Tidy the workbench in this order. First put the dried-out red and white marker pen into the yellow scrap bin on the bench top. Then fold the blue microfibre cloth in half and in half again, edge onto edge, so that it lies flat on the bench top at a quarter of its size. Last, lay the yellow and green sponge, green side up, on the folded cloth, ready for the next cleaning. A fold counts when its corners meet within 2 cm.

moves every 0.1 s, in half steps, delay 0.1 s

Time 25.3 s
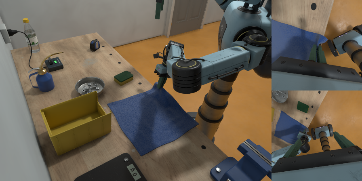C541 R531583493499600501522500597110e579543549 L538665453479597487583525550005e547596387

hold
L485480491
L469458481
L457444474
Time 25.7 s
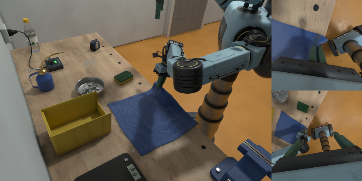C541 R531583493499600501522500597110e579543549 L535660451479597487583525550005e548593384

L452440471
Re500500500 L448440466e518464471
L443446463
L437454461501500498500
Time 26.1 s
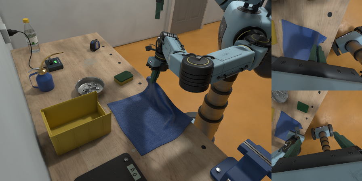C541 R531583493499600501522500597110e579543549 L524647444479597488583524550005e552586378

L433468459
L429488455
L429510455
L433530457500500500500
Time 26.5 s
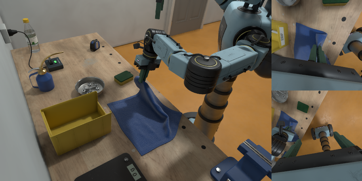C541 R531583493499600501522500597110e579543549 L509644434481597488583523551005e554586375

L437540461
L444546466500500500500
L454544472
L464542478e494508506
